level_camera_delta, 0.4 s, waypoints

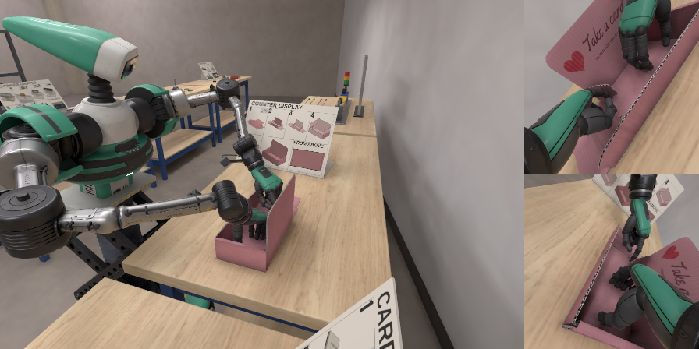R -45 480 591, 1 100 0, 41 -1 91, 58, tips 15 10 124, 21 83 125, 4 83 125, -13 84 122, -28 85 109. L 12 483 765, 5 100 -4, -69 6 72, 0, tips 33 -78 95, 29 -108 122, 5 -40 63, -10 -37 58, -22 -37 55. Base. Camera 497, 0 43 90, 100 1 0

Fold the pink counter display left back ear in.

R500514498500500501485t496506500i500500500m500501501r500500500 L514503473499498499500t500500500i501498499m500500500r500500500l500500500 B500500500
